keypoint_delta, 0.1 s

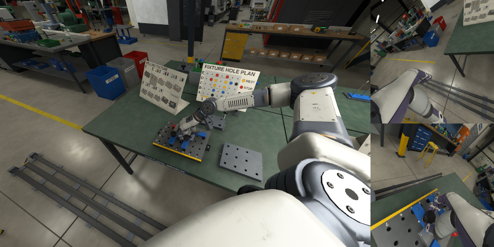R 8 540 413, 1 100 0, -100 1 -5, 27, tips 15 26 124, 24 69 125, 5 67 124, -10 42 56, -22 42 51. L -580 283 24, 0 100 0, 47 0 -88, 96, tips 15 12 123, 21 -106 124, 4 -106 125, -13 -107 122, -28 -104 102. Base. Head -28 47. Camera 1500, 0 73 69, 100 0 0

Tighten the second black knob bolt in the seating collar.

R498500498484500490515500508t504525492i498488496m501491497r500500500l500500500 L499500500501501500501501500 B500500500
